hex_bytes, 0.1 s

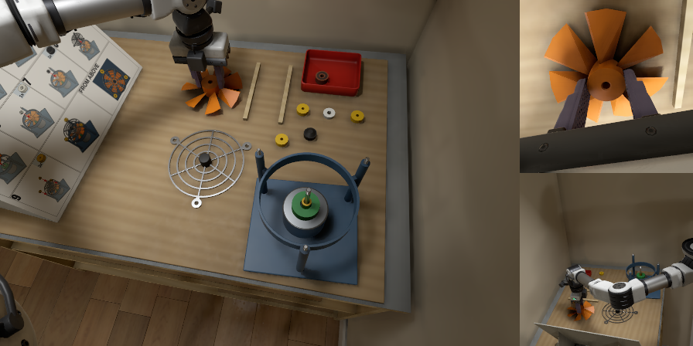R -150 559 514, 0 100 0, 99 0 -13, 41. Base. Camera 605, -6 90 44, 100 6 0

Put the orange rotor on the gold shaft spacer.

7CC82A6E3800800800B80800800800
